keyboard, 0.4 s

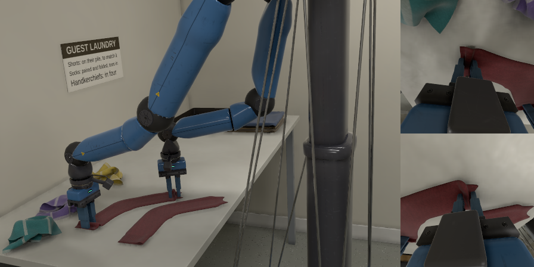R -137 586 1373, 0 100 0, 99 0 13, 18. L -394 586 1191, -1 100 0, 42 0 91, 18. Base. Camera 601, -2 27 96, 100 8 0

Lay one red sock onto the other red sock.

R> a5 s1 x11 L> d2 w5 x11
